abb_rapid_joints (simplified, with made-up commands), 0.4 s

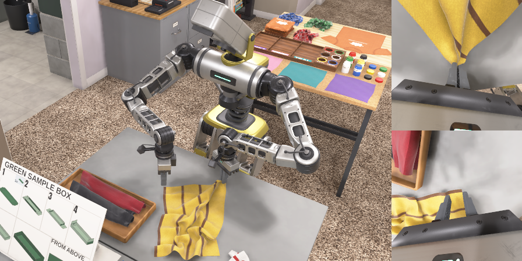R joints 66 15 -77 87 -114 95 -64, 448 -25 879, 1 0 -100, -75 -66 0, 29. L joints 62 48 -91 132 62 -87 66, 280 144 851, 0 0 -100, -33 -94 0, 2. Torso joints 433. Base. Camera 1328 688 1952, -67 -44 -59, -58 81 5
T_ROB_R: MoveAbsJ [66.2,15.5,-76.9,86.7,-113.9,94.6,-63.7], v10, fine, tool0;
T_ROB_R: g_MoveTo 28.7;
T_ROB_L: MoveAbsJ [62.5,47.5,-91.5,132.3,61.5,-86.8,66.3], v10, fine, tool0;
T_ROB_L: g_MoveTo 2.3;
Set_torso [432.6];
Set_base [0.0,0.0,0.0];

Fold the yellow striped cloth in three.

T_ROB_R: MoveAbsJ [63.6,14.5,-78.7,85.5,-115.8,91.9,-62.4], v80, fine, tool0;
T_ROB_L: g_MoveTo 3.5;
Set_base [-0.1,0.0,0.0];
